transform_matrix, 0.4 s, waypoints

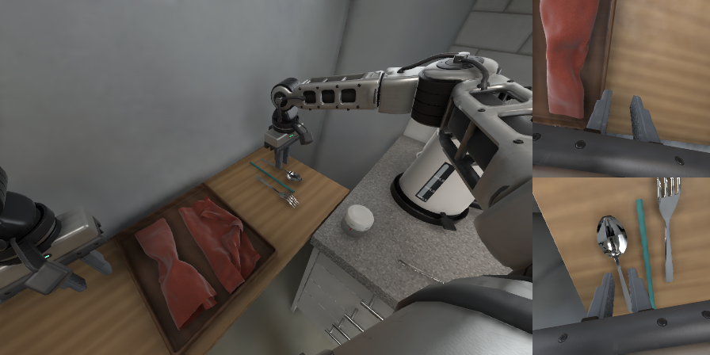R 529 -250 44, 0 0 -100, -41 91 0, 20. L 332 194 96, 0 0 -100, -35 94 0, 26. Base. Head -22 45. Camera 115 -30 441, 66 -27 -71, -37 -93 0
right matrix: -0.910 -0.414 0.000 0.529 -0.414 0.910 0.001 -0.250 0.000 0.001 -1.000 0.044; gripper: 0.020
left matrix: -0.936 -0.352 0.002 0.332 -0.352 0.936 0.004 0.194 -0.003 0.003 -1.000 0.096; gripper: 0.026
base: 0.000 0.000 0.000
head: -0.384 0.785

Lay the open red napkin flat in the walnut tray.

right matrix: -0.825 -0.563 0.050 0.524 -0.561 0.827 0.045 -0.217 -0.066 0.009 -0.998 0.077
left matrix: -0.984 -0.179 -0.002 0.330 -0.179 0.984 0.003 0.132 0.001 0.003 -1.000 0.102
head: -0.383 0.785
